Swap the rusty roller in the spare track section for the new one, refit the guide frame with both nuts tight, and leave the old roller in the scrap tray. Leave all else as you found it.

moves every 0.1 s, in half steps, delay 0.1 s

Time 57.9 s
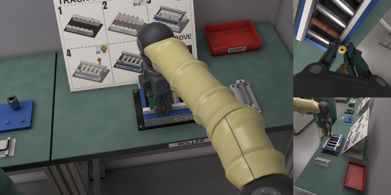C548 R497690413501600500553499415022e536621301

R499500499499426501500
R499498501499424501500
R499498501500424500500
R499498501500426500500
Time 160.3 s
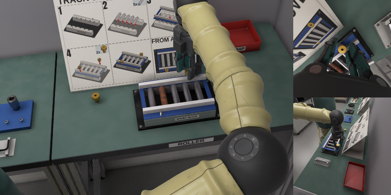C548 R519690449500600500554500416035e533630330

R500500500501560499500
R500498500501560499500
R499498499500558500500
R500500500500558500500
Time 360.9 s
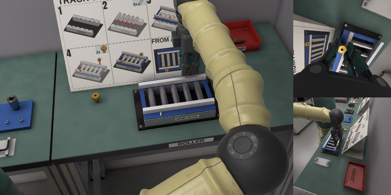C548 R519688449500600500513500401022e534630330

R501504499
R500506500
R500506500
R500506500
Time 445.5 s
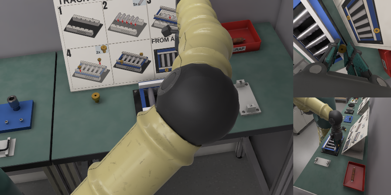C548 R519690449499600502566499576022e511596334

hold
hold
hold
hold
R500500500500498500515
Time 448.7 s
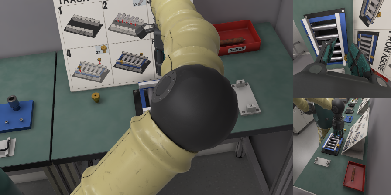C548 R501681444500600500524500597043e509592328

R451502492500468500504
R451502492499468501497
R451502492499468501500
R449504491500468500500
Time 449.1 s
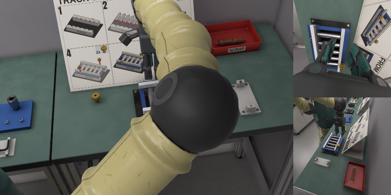C548 R490681442500600500500500600045e509592328

R448502492501468501500
R446502491500468503500
R448502489499468501500
R446502491500468500500
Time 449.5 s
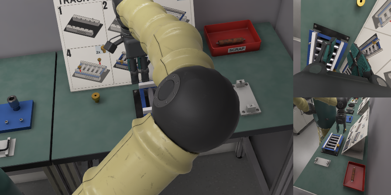C548 R479682440500600500475500597045e509592328

R444502493500468500500
R446502493500468500500
R448502495500468500500
R448504498499468501500
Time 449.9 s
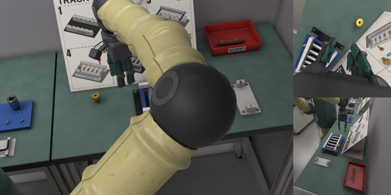C548 R467682439501600500452500587045e508592330

R448506498499468501500
R446508499500468500500
R446510499501470501500
R445518500500468503500
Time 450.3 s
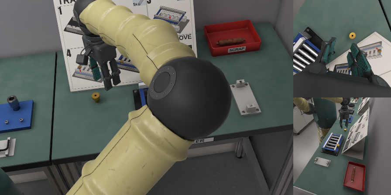C548 R455684438500600500432500573045e508594335

R446528502499468501500
R460536502500470500500
R477540500500474500500
R493536498500482500500
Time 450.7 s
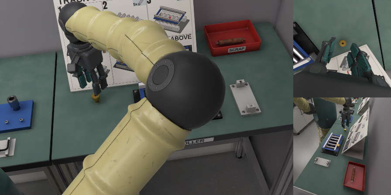C548 R446691439500600500417500556045e508598342

R500530500501490501500
R501516501
hold
hold
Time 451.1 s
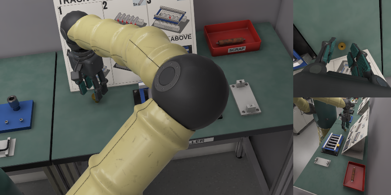C548 R446696439500600500414500552045e509600343

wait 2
R500502500500500500503
R499506499
R499510499500500500492
R500510500
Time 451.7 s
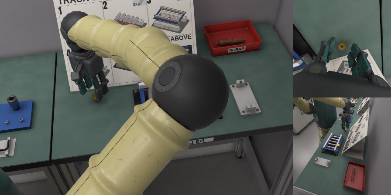C548 R446696439500600500414499552048e509600343

R500512500499500499491
R500512500
R499512501500500500500
R499510499
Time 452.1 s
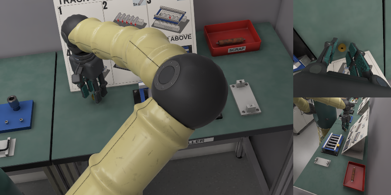C548 R446699439500600500415500552036e509601345

R499508499
R500506500
R500504500500500500503
R500502500500500500503
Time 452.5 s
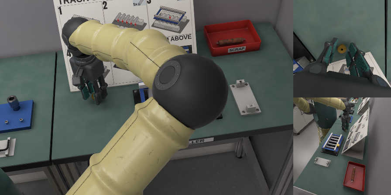C548 R446701439500600500414500552036e509602345

R499500501500500500495
hold
hold
hold
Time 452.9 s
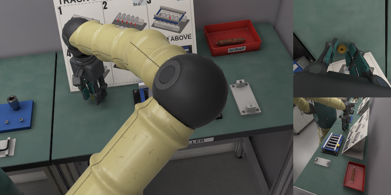C548 R446701439500600500414500552033e509602345

hold
R500500500500500500497
hold
R500500500500500500495
hold
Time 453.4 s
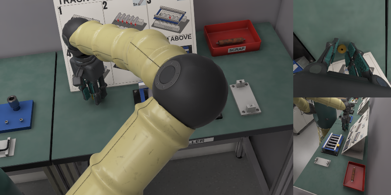C548 R446701439500600500414500552026e509602345

R500500500500500500495
hold
hold
hold
R500500500500500500490
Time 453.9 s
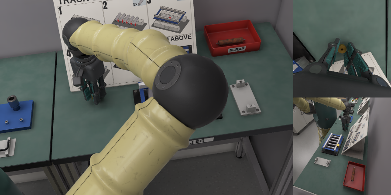C548 R446701439500600500414500552023e509602345

R500500500500500500490
R500500500500500500490
hold
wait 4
R497484500
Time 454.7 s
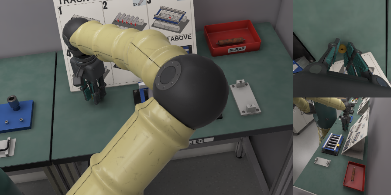C548 R446701439500600500414500552022e509602345

R497468500500498500500
R500458497500494500500
R504456496500488500500
R511456492500478500500
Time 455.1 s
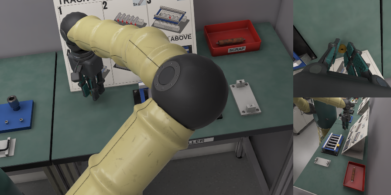C548 R446694438500600500413500549022e509600342

R519458488500470500500
R527464482500468500500
R534468481500468500500
R539474479499468499500
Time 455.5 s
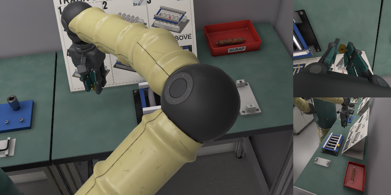C548 R451685435500600501404499528022e515601334

R540482481499468499500
R534488484500468500500e530526474
R530492485500468500500
R530496485499468499500
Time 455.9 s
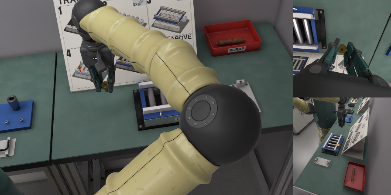C548 R459682431500600501400500504022e521606328

R530498482499468499500
R531498484500468500500
R531496484500468500500
R530498485499468501500
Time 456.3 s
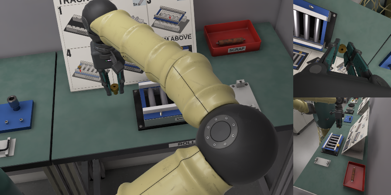C548 R467681427500600500402500479022e526611322

R530498485500468500500
R533498485499468499500
R533498482499468499500
R533500482500468500500
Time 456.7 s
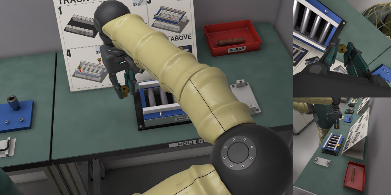C548 R474680424500600500411500455022e531616317

R533502482500468500500
R534500484500468500500
R533498485500468500500e519526476
R533496485499468499500
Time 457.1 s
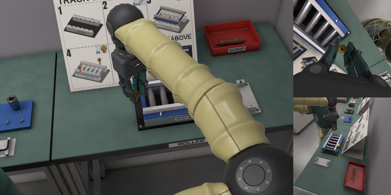C548 R481681420500600500425500434022e535621311

R531498486499468499500
R530498485500468500500
R530500485500468500500
R531500484500468500500
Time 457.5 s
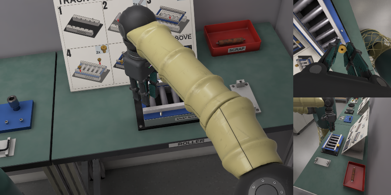C548 R488680416500600500444500417022e538625306

R533502485500468500500
R530504488499468499500
R526506492499470499500
R513510499500480500500
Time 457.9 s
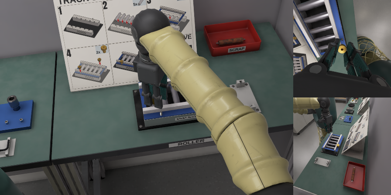C548 R495681413500600500466500406022e540629302

R503512500500492500500
R499508499
R497504500500498500500e503510500
hold
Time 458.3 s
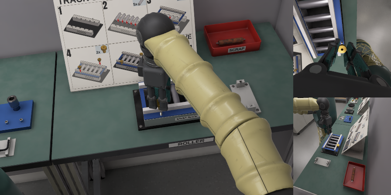C548 R496683413500600500472500404022e541631302

hold
hold
R500498500
hold
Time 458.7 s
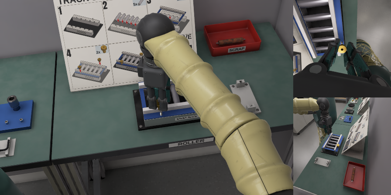C548 R496683413500600500472500404022e541632302

hold
hold
R499502501
R501504501
R501504501
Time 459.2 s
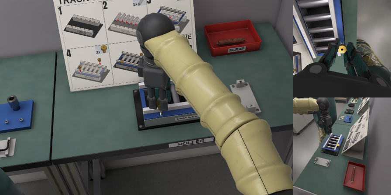C548 R496684413500600500472500404022e541632302

R501504501
R501504501
R501506501
R500506503
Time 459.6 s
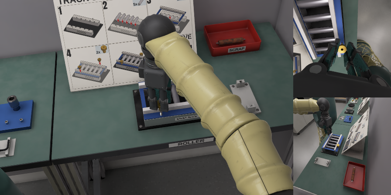C548 R497685413500600500472500404022e541633302

R499506501
R499504501
R499504499
R499506499
